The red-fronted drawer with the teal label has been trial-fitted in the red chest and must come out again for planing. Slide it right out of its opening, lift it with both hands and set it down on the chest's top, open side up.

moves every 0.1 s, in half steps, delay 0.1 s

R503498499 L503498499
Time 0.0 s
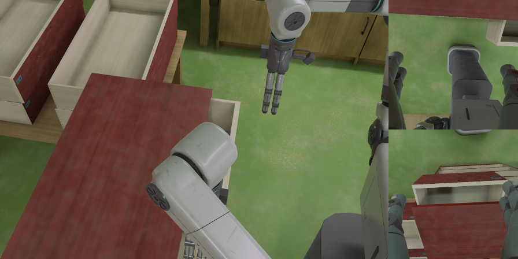C551 R552690431500600500481500402126t500425646i512574647m488574647e640652461 L504682331500600500518500598126t500575645i512426647m488426647e558667268

R501504498 L501504498
R500516500e489516499 L498518499e491520504
R500526500e489530499 L498528499e487532502
R500524500e491532500 L501526498e490532501
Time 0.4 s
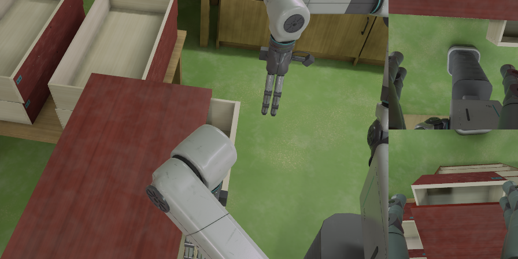C551 R552694431500600500481500402126t500425646i512574647m488574647e639655462 L503686331500600500518500598126t500575645i512426647m488426647e557670267

R504504498 L505502499
L511492497
hold
hold
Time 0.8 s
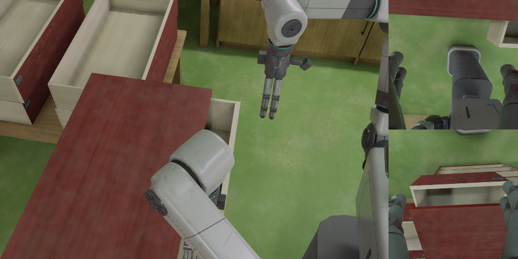C551 R552695431500600500481500402126t500425646i512574647m488574647e640657462 L504686331500600500518500598126t500575645i512426647m488426647e557671267

L500500500
R497502501500498500500t500503500i500498500m500498500 L498502503t500497500i500503500m500503500
R491512500500488500500t500508500i500492500m500492500e479510513 L502512517504498505500t500492500i500509500m500509500
R483524497500474500500t500512500i500488500m500488500e463524532 L508524534507498511500t500488500i500512500m500512500
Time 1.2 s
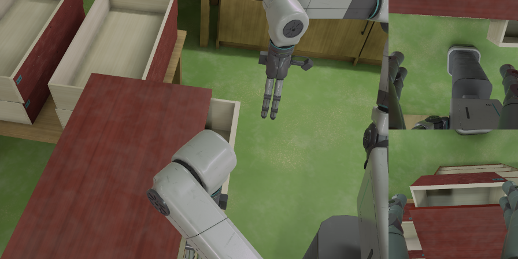C551 R551696431500600500484500401125t500429646i512570647m488570647e639658463 L504688333499600501518499598124t500572646i512430647m488430647e557672267

R474540497500460500500t500511500i500489500m500489500e446536545 L512540555512498516500t500489500i500511500m500511500
R466552499500450500500t500508499i500490499m500490499e442536541 L512552571514496520500t500491500i500511500m500511500
R463558500500444500500t500506500i500489500m500489500e448530530 L513562579518496522500t500494500i500511500m500511500
R465558496500444500500t500505500i500489500m500489500e455524518 L513562574518496522500t500495500i500511500m500511500
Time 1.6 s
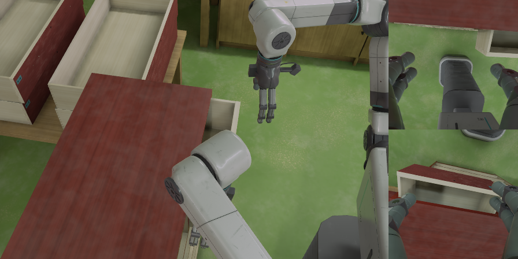C551 R545705431500600500513500401100t500440646i512558647m488558647e631663469 L505697345488599508516494598100t500560646i512443647m488443647e557673265

R468558496499444502500t500506500i500488500m500488500 L515562571518496522500t500494500i500511500m500511500
R470560497499444502500t500507500i500489500m500489500 L515562571517496523500t500493500i500511500m500511500
R471560498500446500500t500508500i500489500m500489500 L513566570517496523500t500492500i500511500m500511500
R472562496500446500500t500508500i500488500m500488500 L511570569518496522500t500492500i500512500m500512500e492506507
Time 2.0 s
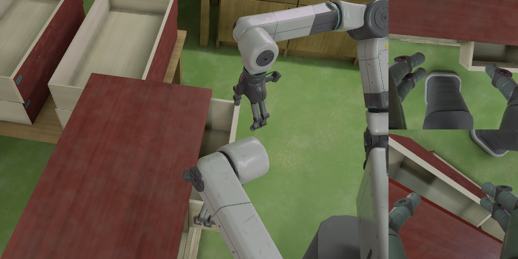C551 R537719431501600500555500416077t500448646i512543647m488543647e621669474 L507712362470593520515484598077t500551646i512457647m488457647e555675263

R474564497501444503500t500509500i500495500m500495500 L512574564518496522500t500491500i500505500m500505500e491504511
R476562498499444502500t500509500i500495500m500495500 L512574560518496522500t500491500i500505500m500505500e491502516
R480564498500444500500t500509500i500496500m500496500 L512580555518496522500t500491500i500504500m500504500
R483566497500446500500t500510500 L511582550518496522500t500491500
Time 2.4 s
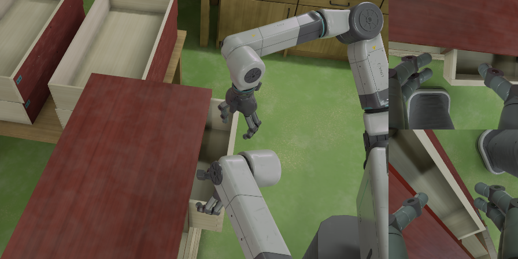C551 R532733430501600500583499445059t500459646i512535647m488535647e614674476 L508728376455584529515475596059t500541646i512465647m488465647e554676266

R488560498501450503500t500506499i500494499m500494499 L509580537516496521500t500494499i500506499m500506499
R492552498499454502500t500501500i500499500m500499500e476530514 L507574525514496520500t500498500i500501500m500501500
R499542497500462500500t500502500 L505564515512498516500t500498500
R501534498500472500500 L505548507509498512500e496498519
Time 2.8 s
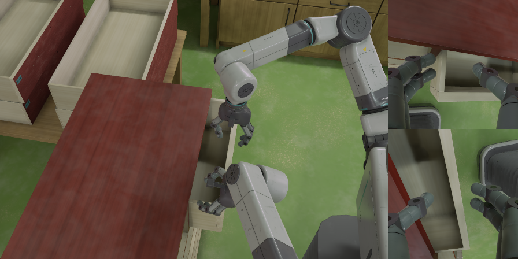C551 R529744430500600500596500473050t500464645i512532647m488532647e611678478 L509742382444575536517468593050t500536646i512468647m488468647e553676270

R502516497501486503500 L503524499i500499500m500499500e500496509
hold
R502496497500500500500
hold
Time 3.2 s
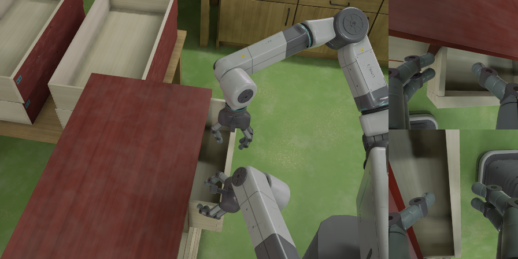C551 R530748430499600500598501482049t500466646i512533647m488533647e610680480 L509747383442572537517466592050t500534646i512467647m488467647e553675272

hold
hold
hold
R504494498 L504496498
R505494496 L505494496
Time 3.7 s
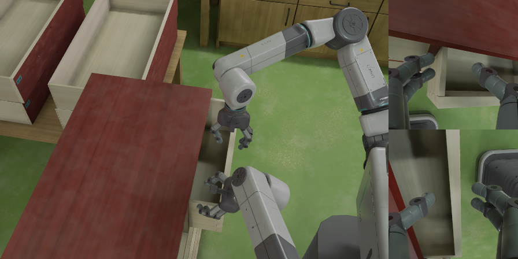C551 R529748430500600500598500482049t500466646i512533647m488533647e610680480 L509747383442572537517466593050t500534646i512467647m488467647e553675272

hold
L502496497
hold
hold
R505528499
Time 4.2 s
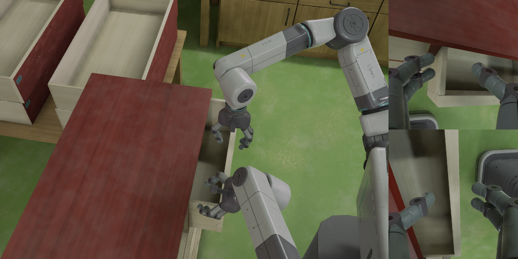C551 R530747430500600500598500481049t500466646i512533647m488533647e610680479 L510747382442572537517466593050t500534646i512467647m488467647e553675272

R506558497
R506570497
R504560498
R512546495
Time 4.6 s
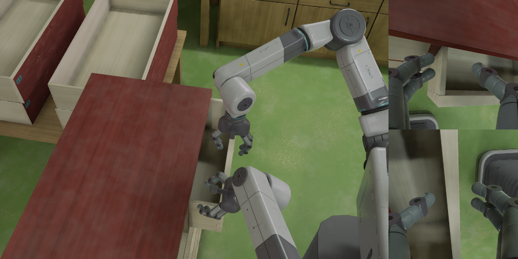C551 R530757430500600500598500481049t500466646i512533647m488533647e608682480 L510747382442572537517466593050t500534646i512467647m488467647e553675272

R522528494e500514509
R537510491500500500500e511512513
R553500489499500497500
R571496485499500495500
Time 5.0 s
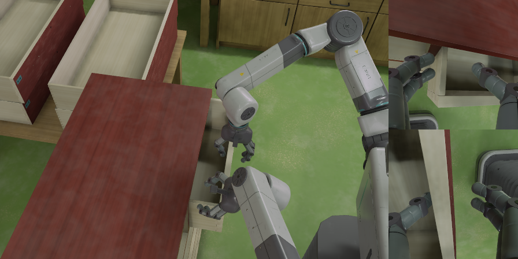C551 R534764429500600500598500481049t500466646i512533647m488533647e609685482 L509747382442572537517466593050t500534646i512467647m488467647e553675272

R589496482500500491500
R610496477499500490500t500511499
R620496476499498490500t500515499e551520527
R624496476498498487500t500518498e550526529
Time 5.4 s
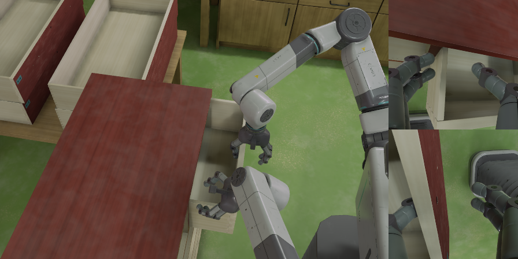C551 R552764426504600499598496481061t500454646i512533647m488533647e621687488 L509747382442572537517466593050t500534646i512467647m488467647e553675272

R625496475498500487500t500521498e548528525
R625494475498500487500t500524497e548532525
R625494475499500486500t500528497
R610496477498498487500t500529496
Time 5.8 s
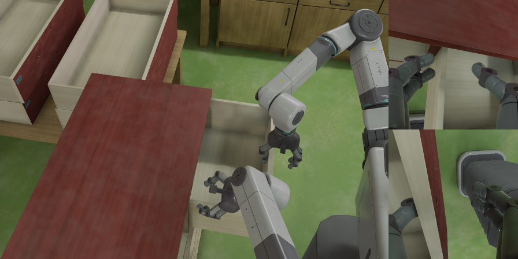C551 R572764422509600498598491481062t500453646i512533647m488533647e630692493 L509747383442572537517466593050t500534646i512467647m488467647e553675272

R592490481499498490500t500531495 L505496496
R548466488501500498500t500530494
R508438498502500504500t500529493
R493422505503492506500t500525493
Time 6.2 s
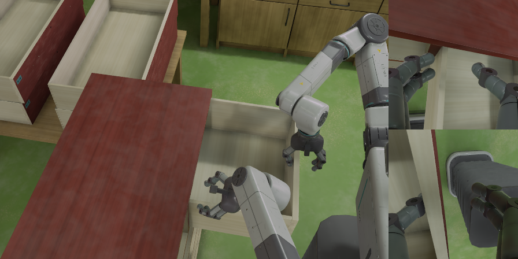C551 R587760419512599497598488482045t500471645i512533647m488533647e638696495 L510747383442572537517466593050t500534646i512467647m488467647e553675272

R490422513503484506500t500514496
R487440532505470512500t500495502
R479464553504458516500t500483505
R476478562504450521500t500481505
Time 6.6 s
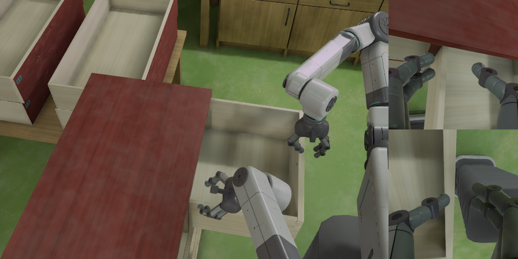C551 R585747423506600500600494493030t500486641i512533647m488533647e641696495 L510747382442572537517466593050t500534646i512467647m488467647e553675272

R477482565506448522500
R478484566508450523500t500493501
R478486563509450521500t500497500
R477490565509448521500
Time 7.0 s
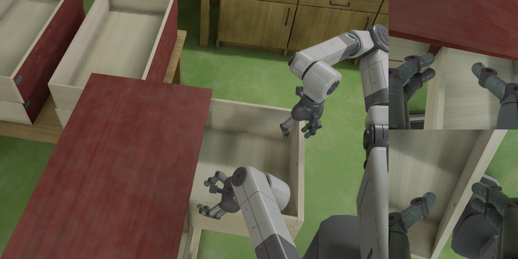C551 R579743439488599503594511533049t500467646i512533647m488533647e648718501 L509747383442572537517466593050t500534646i512467647m488467647e553675272

R477494565507448520500
R476498567506448522500
R476500567508450523500e513604489
R477504565508450523500e519590483
